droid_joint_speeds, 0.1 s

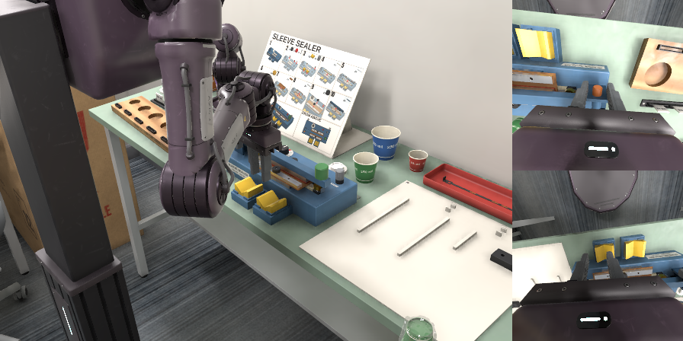R joints -17 14 -33 117 16 -96 25, 309 -97 145, 0 -1 -100, 10 99 -1, 33. L joints 55 33 -88 86 -69 -27 134, 422 133 98, -1 0 -100, 5 100 0, 34. Torso joints 947. Base. Camera -369 -870 779, 56 65 -52, 73 -68 -6

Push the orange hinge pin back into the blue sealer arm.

[-0.03, 0.02, 0.02, 0.07, 0.00, -0.04, -0.02, 0.60, 0.06, 0.10, 0.08, 0.26, -0.19, -0.01, 0.19, 0.65, 0.000, 0.000, 0.000, 0.00]
